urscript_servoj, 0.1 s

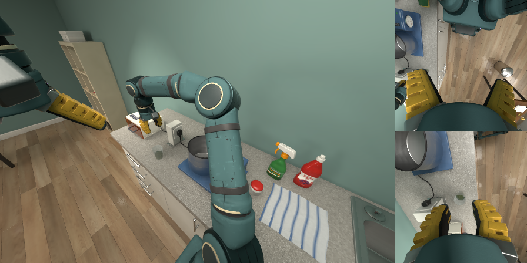R joints 24 25 29 81 -37 81 10, 567 -322 317, -1 -9 -100, 0 100 -9, 42. L joints -58 12 -5 79 -11 105 53, 320 -37 545, 0 0 -100, 0 100 0, 87. Torso joints 174. Camera 67 -66 676, 52 -61 -60, -76 -65 0
servoj([0.4144, 0.4291, 0.5050, 1.4146, -0.6479, 1.4181, 0.1819]) # right
rq_move(133) # right
servoj([-1.0199, 0.2135, -0.0788, 1.3805, -0.1941, 1.8290, 0.9166]) # left
rq_move(1) # left
set_torso([0.174])

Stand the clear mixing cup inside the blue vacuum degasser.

servoj([0.3995, 0.5413, 0.4918, 1.3607, -0.7065, 1.3712, 0.2074]) # right
rq_move(153) # right
servoj([-1.0195, 0.2135, -0.0789, 1.3795, -0.1934, 1.8302, 0.9160]) # left
